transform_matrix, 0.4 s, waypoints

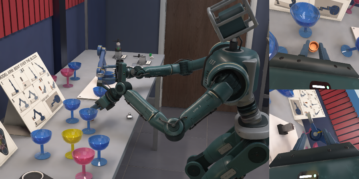R 693 -131 123, 81 58 9, -1 -14 99, 58. L 665 232 55, 77 -13 -63, -16 -99 1, 31. Base. Camera 156 1937 798, 17 -93 -34, -98 -18 2
right matrix: -0.586 -0.009 0.810 0.693 0.803 -0.139 0.579 -0.131 0.107 0.990 0.089 0.123; gripper: 0.058
left matrix: 0.620 -0.157 0.769 0.665 -0.088 -0.988 -0.130 0.232 0.779 0.013 -0.626 0.055; gripper: 0.031
base: 0.000 0.000 0.000

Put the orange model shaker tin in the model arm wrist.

right matrix: -0.584 -0.010 0.812 0.675 0.805 -0.136 0.578 -0.144 0.105 0.991 0.087 0.121
left matrix: 0.615 -0.156 0.773 0.661 -0.086 -0.988 -0.131 0.232 0.784 0.014 -0.621 0.082; gripper: 0.000
